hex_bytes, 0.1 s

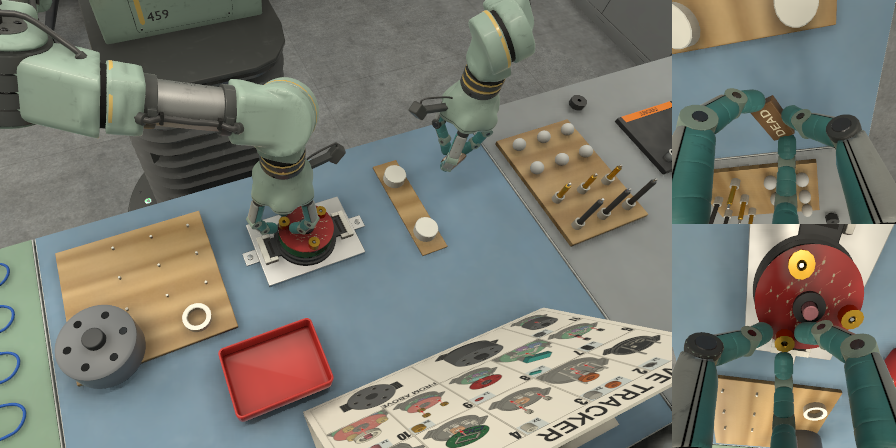R -29 660 394, 0 100 0, 6 0 -100, 23, tips 0 -20 147, 17 10 147, -17 10 146. L 255 640 538, 0 100 0, -70 1 72, 26, tips 0 6 146, 27 -12 148, -26 -11 148. Base. Camera 721, 7 86 51, 100 -8 0

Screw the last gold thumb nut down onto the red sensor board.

800800800800800800DDC80082C7FF7CB7E97FF8287F280D800800800800800800EB6800800800800800800800800800800800800
